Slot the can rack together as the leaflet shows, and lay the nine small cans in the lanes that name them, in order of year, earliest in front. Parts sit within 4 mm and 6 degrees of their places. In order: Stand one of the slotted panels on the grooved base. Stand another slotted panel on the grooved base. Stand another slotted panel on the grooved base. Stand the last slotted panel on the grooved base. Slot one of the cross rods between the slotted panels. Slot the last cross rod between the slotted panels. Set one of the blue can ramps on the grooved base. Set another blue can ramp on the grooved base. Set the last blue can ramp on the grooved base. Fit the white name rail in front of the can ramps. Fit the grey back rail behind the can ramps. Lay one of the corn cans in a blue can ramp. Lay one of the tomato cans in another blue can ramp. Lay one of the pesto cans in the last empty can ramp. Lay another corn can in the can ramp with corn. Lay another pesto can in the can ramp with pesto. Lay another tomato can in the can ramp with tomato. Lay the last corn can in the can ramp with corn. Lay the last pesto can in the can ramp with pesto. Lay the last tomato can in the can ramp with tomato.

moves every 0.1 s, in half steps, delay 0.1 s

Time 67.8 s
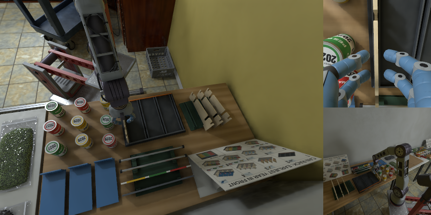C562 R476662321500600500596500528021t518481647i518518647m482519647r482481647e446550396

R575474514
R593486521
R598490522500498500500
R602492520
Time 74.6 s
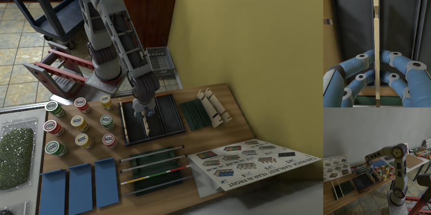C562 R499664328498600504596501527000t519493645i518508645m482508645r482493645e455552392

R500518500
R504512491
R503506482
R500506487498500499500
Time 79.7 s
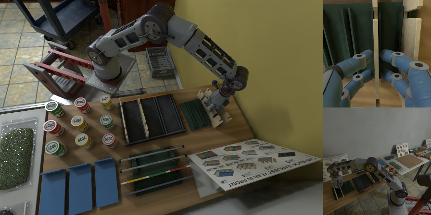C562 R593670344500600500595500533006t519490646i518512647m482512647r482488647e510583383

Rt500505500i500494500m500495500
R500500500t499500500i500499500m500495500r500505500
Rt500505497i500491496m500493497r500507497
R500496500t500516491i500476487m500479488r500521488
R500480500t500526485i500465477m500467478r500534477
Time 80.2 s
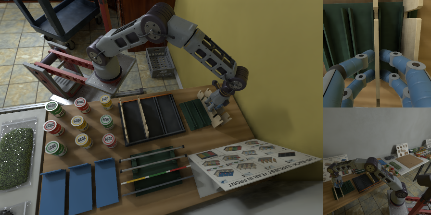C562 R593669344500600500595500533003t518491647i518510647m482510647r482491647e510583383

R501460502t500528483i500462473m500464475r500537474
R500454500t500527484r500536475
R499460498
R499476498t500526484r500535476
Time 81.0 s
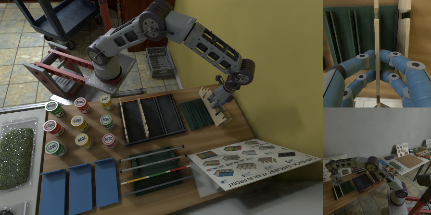C562 R593660344500600500595500533000t519493646i518508646m482508646r482493646e508581384

R438500493502500501500
R413498488502502501500
R402502487
R397500488502502499500
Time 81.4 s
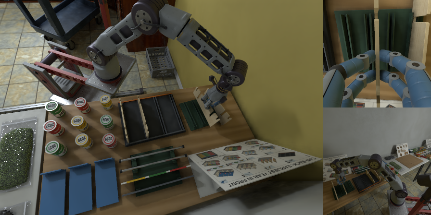C562 R581660343499600501595501532000t519493646i518508646m482508646r482493646e500574384

R397502488502504501500
R397500488
R397498488502502501500
R396498486502502501500
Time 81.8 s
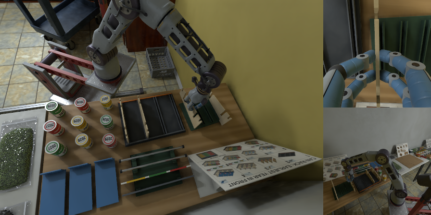C562 R559660340499600502595500530000t519493646i518508646m482508646r482493646e485563386

R396500486
R400502485501502502500
R404506486503504503500
R419510486
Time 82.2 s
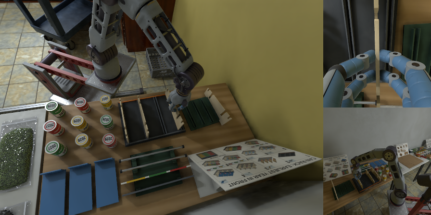C562 R534661336499600503596500528000t519493646i518508646m482508646r482493646e469556389

R436514489
R465510495
R489502499
hold
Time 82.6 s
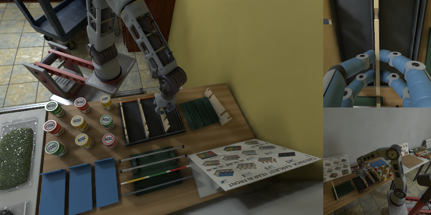C562 R523663335498600504596500527000t519493646i518508646m482508646r482493646e465554390

R500500500
hold
R498504499
R498510499
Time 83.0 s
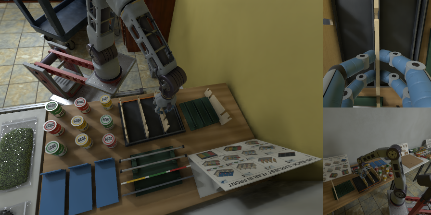C562 R523663335498600504596501527000t519493646i518508646m482508646r482493646e465554390

R498516499499500498500
R499518498
R503512489
R507510481
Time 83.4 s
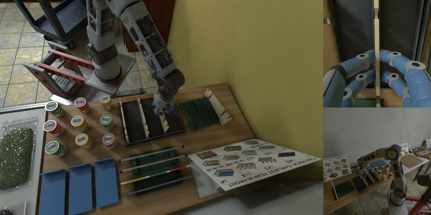C562 R523665334499600504596500528000t519493646i518508646m482508646r482493646e466555389

R504512486
R501514496496500499500
R499516498493500498500
R498516501
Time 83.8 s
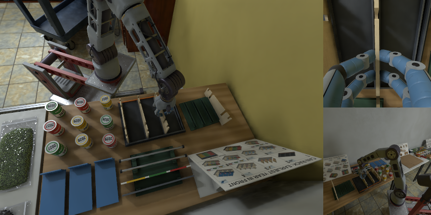C562 R523666333499600502596500528000t519493646i518508646m482508645r482493645e466555388

R500516500498500499500
R499516498
hold
hold
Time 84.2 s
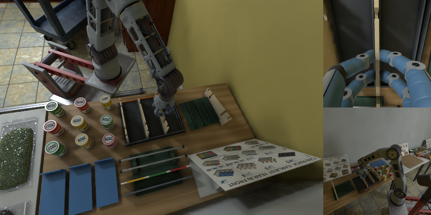C562 R523667333501600500596499527000t519493646i518508646m482508645r482493645e465554390

R500504500502500501500
R499492502505500503500
R499480504505500503500
R499474504505500503500
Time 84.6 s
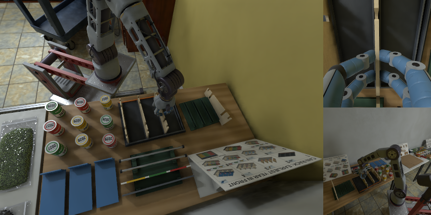C562 R522665334499600503596500527000t519493646i518508646m482508645r482493645e465555390

R499482504
hold
hold
hold
R498504499
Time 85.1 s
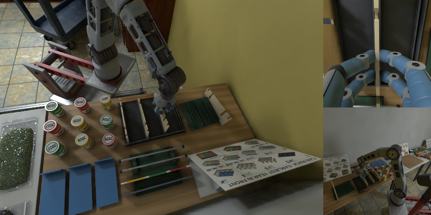C562 R522662334498600504596500528000t519493646i518508646m482508645r482493645e465554390

R495512497
R496518499
R499518498
R504512491
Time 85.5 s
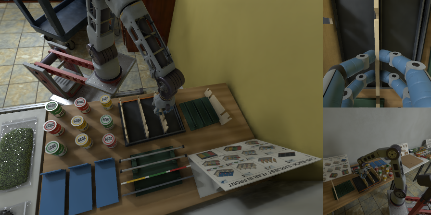C562 R522666334499600504596500528000t519493646i518508646m482508645r482493645e465555389

R505508482
R502512487498500499500
R501514496496500499500
R500516500494500500500
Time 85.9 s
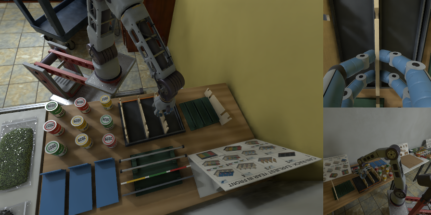C562 R522666333499600503596500528000t519493646i518508646m482508645r482493645e466555388

R498516501493500498500
R498516501
hold
hold
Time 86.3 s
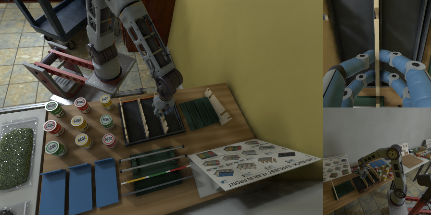C562 R522667333501600500596499527000t519493646i518508646m482508645r482493645e465554390

R500504500502500501500
R501492504505500503500
R502480506505500503500
R501474504505500503500
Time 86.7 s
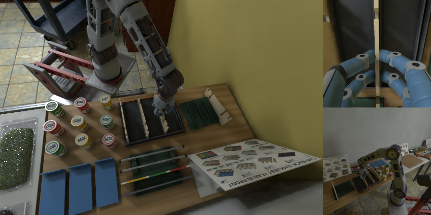C562 R522665334499600503596500527000t519493646i518508646m482508645r482493645e465554390

R501484502
R500496500
hold
hold
R502504501
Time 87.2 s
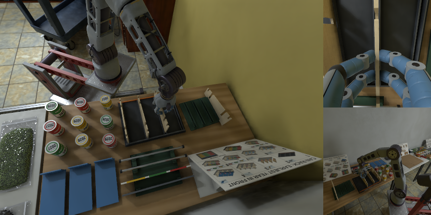C562 R522663334498600504596500527000t519493646i518508646m482508645r482493646e465554390

R505510503
R505516503
R502518499
R503512489
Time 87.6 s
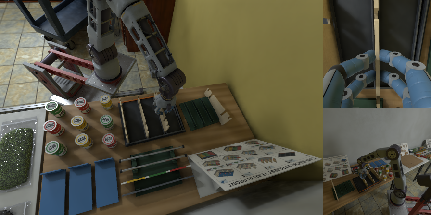C562 R523665334498600504596500527000t519493646i518508646m482508645r482493646e466555389

R503508482
R502512487498500499500
R501512498495500497500
R502514499495500497500
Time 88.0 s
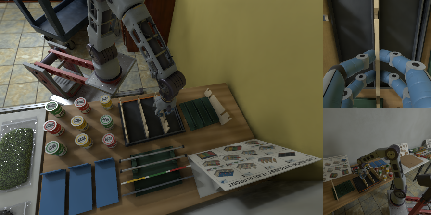C562 R523666333499600503596500527000t519493646i518508646m482508645r482493645e466555389

R501516502495500497500
R501516502
hold
hold
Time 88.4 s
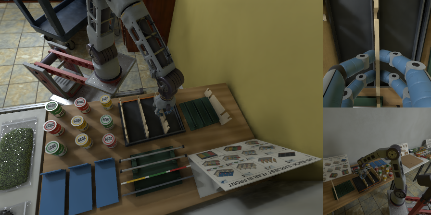C562 R523667333500600500596500527000t519493646i518508646m482508645r482493645e466555390

R498504501502500501500
R497492503505500503500
R495482506506500500500
R497476503504500501500
R497482503
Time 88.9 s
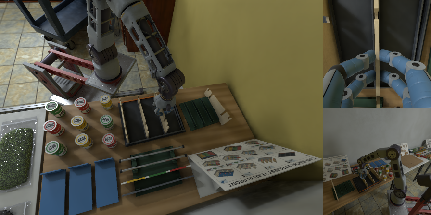C562 R522664334500600503596500527000t519493646i518508646m482508645r482493645e465554390

R498494501502500501500
hold
hold
R500504500
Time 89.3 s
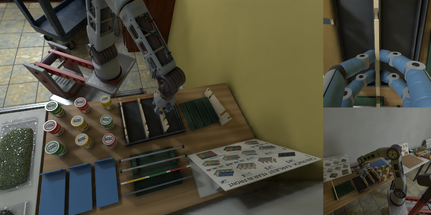C562 R522663334499600505596500527000t519493646i518508646m482508645r482493645e465554390

R501510502
R502516501
R502518499
R503512489
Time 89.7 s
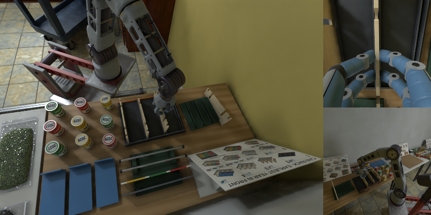C562 R522665334498600505596500527000t519493646i518508646m482508645r482493645e466555389

R505506482
R504510486498500499500
R501514498495500497500
R500516500493500498500
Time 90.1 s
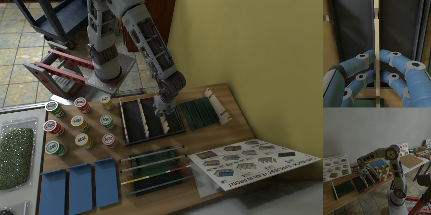C562 R523666333499600504596500527000t519493646i518508646m482508645r482493645e466555388

R499514502
R498514501498500501500
R500514500
hold
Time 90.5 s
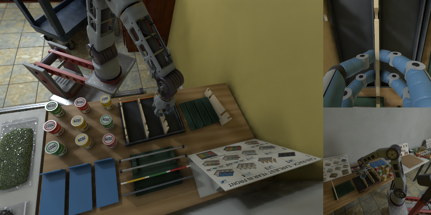C562 R523667333500600501596500527000t519493646i518508646m482508645r482493645e465555389

hold
R500508500
R498504501t500520489i500470483m500472484r500528484
Rt500507497i500489496m500490496r500510496
Rt500499500i500499500m500499500r500501500
R500504500i500500499m500500499r500500499
